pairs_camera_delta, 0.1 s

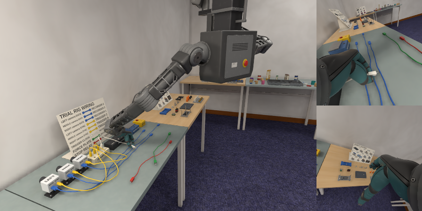R 433 -474 1620, 4 95 30, -60 -22 77, 96, tips 15 -12 123, 21 106 124, 4 106 125, -13 107 122. L -182 274 1331, 36 92 18, -32 30 -90, 6, tips 15 -31 124, 16 -61 126, 6 -44 74, -10 -40 66. Base. Camera 681, -4 -95 -30

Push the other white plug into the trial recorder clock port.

R: position x=+0 y=+0 z=+0 | L: position x=+0 y=+0 z=+0 grip=-6 thumb thumb_x=+0 thumb_y=-3 thumb_z=+0 index index_x=+1 index_y=+6 index_z=+0 middle middle_x=+0 middle_y=+0 middle_z=+0 ring ring_x=+0 ring_y=+0 ring_z=+0 | base forward=+0 left=+0 turn_left=+0.0
